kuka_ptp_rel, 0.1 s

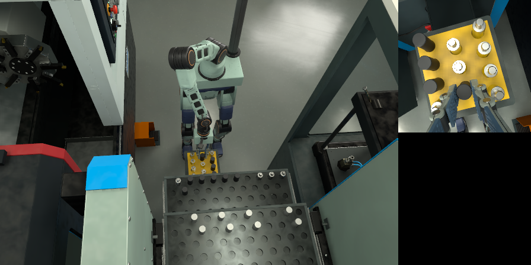R joints 43 47 30 132 -121 19 98, 427 -96 71, 26 -2 -97, -5 -100 0, 24. Torso joints 454. Base. Camera 1144 -276 1723, -46 10 -88, 13 99 4

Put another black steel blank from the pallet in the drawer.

PTP_REL {A1 -0.48, A2 -1.19, A3 -0.44, A4 0.24, A5 1.33, A6 -0.89, A7 -0.79}
GRIP(14.0)
